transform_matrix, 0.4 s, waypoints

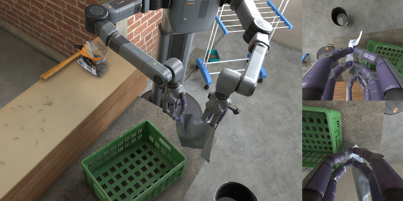R 608 -220 248, 24 12 -96, -56 83 -4, 0, tips 22 -5 177, 22 8 177, -22 9 178, -22 -9 178. L 728 -92 331, 0 0 -100, 59 -80 0, 0, tips 22 11 175, 22 -8 174, -22 -7 174, -22 7 174. Camera 1405 -593 1354, -62 19 -76, 22 97 7
right matrix: -0.794 -0.559 0.240 0.608 -0.548 0.828 0.117 -0.220 -0.264 -0.039 -0.964 0.248; gripper: 0.000; thumb: 0.022 -0.005 0.177; index: 0.022 0.008 0.177; middle: -0.022 0.009 0.178; ring: -0.022 -0.009 0.178
left matrix: 0.804 0.594 -0.003 0.728 0.594 -0.804 -0.002 -0.092 -0.004 0.000 -1.000 0.331; gripper: 0.000; thumb: 0.022 0.011 0.175; index: 0.022 -0.008 0.174; middle: -0.022 -0.007 0.174; ring: -0.022 0.007 0.174

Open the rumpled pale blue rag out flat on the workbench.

right matrix: -0.776 -0.624 0.092 0.595 -0.622 0.781 0.050 -0.253 -0.103 -0.019 -0.994 0.274; thumb: 0.022 0.009 0.170; index: 0.022 -0.016 0.166; middle: -0.022 -0.015 0.166; ring: -0.022 0.016 0.166
left matrix: 0.769 0.640 -0.001 0.738 0.640 -0.769 -0.002 -0.115 -0.002 0.001 -1.000 0.295; thumb: 0.022 0.000 0.170; index: 0.022 0.007 0.167; middle: -0.022 0.006 0.168; ring: -0.022 -0.007 0.167
